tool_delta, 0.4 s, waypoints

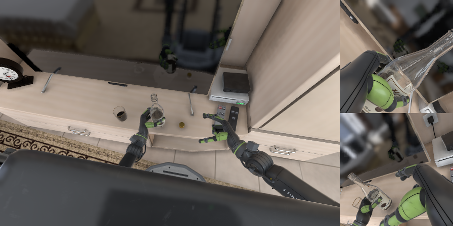R 138 581 245, -91 34 24, 26 1 97, 96, tips 15 -11 123, 24 104 125, 6 104 126, -10 40 66, -21 39 60. L -55 699 375, 85 1 53, 53 2 -85, 56, tips 17 -11 124, 20 -83 125, 3 -82 126, -13 -83 122, -28 -89 109. Camera 810, 0 88 48, 100 0 0

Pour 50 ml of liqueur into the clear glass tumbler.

R500499500500500500500t500500500i500500500m500500500r500500500l501500500 L499500500500500500485t504443477i500534492m501519496r502507499l500501500
